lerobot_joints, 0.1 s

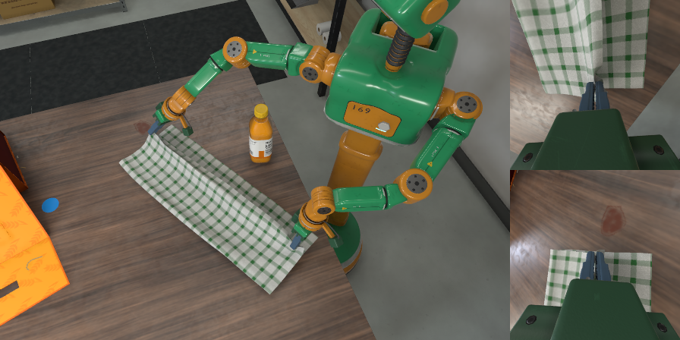R joints 1 86 -36 59 -116 33 -71, 270 -649 65, 20 -58 -79, -88 24 -40, 3. L joints 72 -5 -86 58 67 -74 -43, 426 -63 67, 17 -13 -98, -94 29 -20, 2. Torso joints 921. Camera 797 -2 1043, -47 -23 -85, -44 90 0
{"right_j1.pos": 1.1, "right_j2.pos": 85.8, "right_j3.pos": -36.3, "right_j4.pos": 59.3, "right_j5.pos": -116.4, "right_j6.pos": 33.2, "right_j7.pos": -70.9, "right_grip.pos": 3, "left_j1.pos": 72.3, "left_j2.pos": -5.1, "left_j3.pos": -86.2, "left_j4.pos": 57.9, "left_j5.pos": 66.8, "left_j6.pos": -73.8, "left_j7.pos": -43.4, "left_grip.pos": 3, "t1.pos": 920.9}

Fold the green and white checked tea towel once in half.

{"right_j1.pos": 2.4, "right_j2.pos": 86.1, "right_j3.pos": -36.6, "right_j4.pos": 60.5, "right_j5.pos": -114.6, "right_j6.pos": 40.0, "right_j7.pos": -78.0, "right_grip.pos": 6, "left_j1.pos": 71.5, "left_j2.pos": -4.8, "left_j3.pos": -85.5, "left_j4.pos": 57.9, "left_j5.pos": 69.1, "left_j6.pos": -76.5, "left_j7.pos": -43.3, "left_grip.pos": 3, "t1.pos": 920.9}
